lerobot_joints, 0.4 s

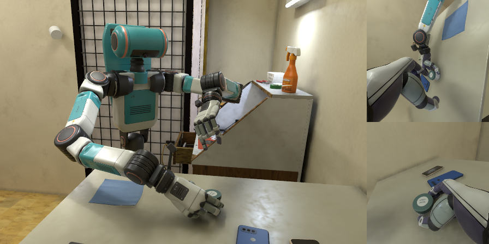R joints 59 35 -48 66 -92 41 -153, 718 -139 23, 5 79 -62, 100 -6 0, 41, tips 15 16 122, 24 72 123, 6 72 123, -8 29 64, -17 31 56. L joints 88 26 -74 94 69 -61 -18, 609 -41 145, 46 9 -89, -21 98 0, 38, tips 15 -9 121, 15 -86 123, 6 -36 86, -8 -31 78, -18 -32 70. Torso joints 379. Camera 1151 -595 426, -75 60 -27, 62 78 2
{"right_j1.pos": 58.9, "right_j2.pos": 34.6, "right_j3.pos": -48.1, "right_j4.pos": 65.8, "right_j5.pos": -91.9, "right_j6.pos": 41.0, "right_j7.pos": -152.6, "right_grip.pos": 44, "right_thumb_x.pos": 14.5, "right_thumb_y.pos": 15.6, "right_thumb_z.pos": 122.0, "right_index_x.pos": 24.0, "right_index_y.pos": 71.7, "right_index_z.pos": 123.1, "right_middle_x.pos": 5.9, "right_middle_y.pos": 72.2, "right_middle_z.pos": 123.4, "right_ring_x.pos": -7.7, "right_ring_y.pos": 28.8, "right_ring_z.pos": 63.8, "right_little_x.pos": -17.0, "right_little_y.pos": 30.9, "right_little_z.pos": 56.4, "left_j1.pos": 87.9, "left_j2.pos": 25.7, "left_j3.pos": -73.9, "left_j4.pos": 94.0, "left_j5.pos": 68.8, "left_j6.pos": -61.4, "left_j7.pos": -18.3, "left_grip.pos": 40, "left_thumb_x.pos": 14.8, "left_thumb_y.pos": -8.6, "left_thumb_z.pos": 121.5, "left_index_x.pos": 14.9, "left_index_y.pos": -86.1, "left_index_z.pos": 122.6, "left_middle_x.pos": 6.2, "left_middle_y.pos": -36.2, "left_middle_z.pos": 86.4, "left_ring_x.pos": -8.4, "left_ring_y.pos": -31.2, "left_ring_z.pos": 78.3, "left_little_x.pos": -18.5, "left_little_y.pos": -32.5, "left_little_z.pos": 70.3, "t1.pos": 379.1}

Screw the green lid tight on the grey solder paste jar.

{"right_j1.pos": 58.7, "right_j2.pos": 34.4, "right_j3.pos": -48.1, "right_j4.pos": 65.6, "right_j5.pos": -91.9, "right_j6.pos": 40.8, "right_j7.pos": -152.9, "right_grip.pos": 29, "right_thumb_x.pos": 15.0, "right_thumb_y.pos": 19.1, "right_thumb_z.pos": 121.6, "right_index_x.pos": 24.0, "right_index_y.pos": 69.3, "right_index_z.pos": 122.6, "right_middle_x.pos": 5.9, "right_middle_y.pos": 70.0, "right_middle_z.pos": 122.8, "right_ring_x.pos": -7.7, "right_ring_y.pos": 28.8, "right_ring_z.pos": 63.8, "right_little_x.pos": -16.1, "right_little_y.pos": 31.0, "right_little_z.pos": 56.8, "left_j1.pos": 87.9, "left_j2.pos": 25.7, "left_j3.pos": -73.9, "left_j4.pos": 93.9, "left_j5.pos": 68.9, "left_j6.pos": -61.4, "left_j7.pos": -18.3, "left_grip.pos": 40, "left_thumb_x.pos": 14.3, "left_thumb_y.pos": -8.3, "left_thumb_z.pos": 122.1, "left_index_x.pos": 14.9, "left_index_y.pos": -86.8, "left_index_z.pos": 122.7, "left_middle_x.pos": 6.3, "left_middle_y.pos": -36.0, "left_middle_z.pos": 86.3, "left_ring_x.pos": -8.5, "left_ring_y.pos": -31.0, "left_ring_z.pos": 77.6, "left_little_x.pos": -18.1, "left_little_y.pos": -32.1, "left_little_z.pos": 69.8, "t1.pos": 379.2}
